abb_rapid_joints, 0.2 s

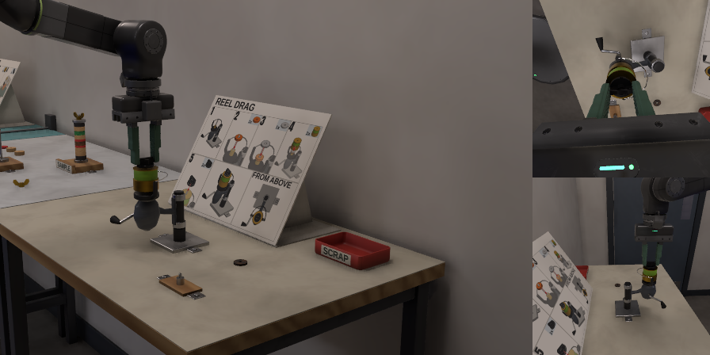R joints -28 44 60 0 76 -77, 619 229 194, 0 0 -100, 96 27 0, 31. Torso joints 488. Camera 364 -1087 469, 35 91 -23, 93 -36 1
MoveAbsJ [-28.4,43.7,60.3,0.0,75.9,-76.9], vmax, fine, tool0;
g_MoveTo 31.1;
Set_torso [488.3];

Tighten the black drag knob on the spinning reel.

MoveAbsJ [-28.4,43.7,60.3,-0.1,76.0,-52.4], vmax, fine, tool0;
g_MoveTo 0.0;
